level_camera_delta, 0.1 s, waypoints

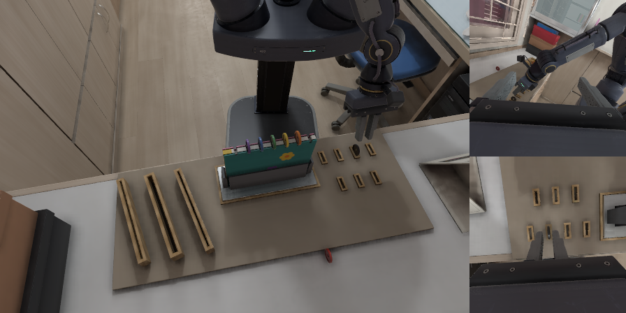R 304 595 418, 6 94 -35, -99 0 -17, 16. L 474 346 577, -89 7 -45, -45 -31 84, 110. Camera 684, -4 85 52, 100 4 0

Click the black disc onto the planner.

R498520500500500500500 L500500501500500500500
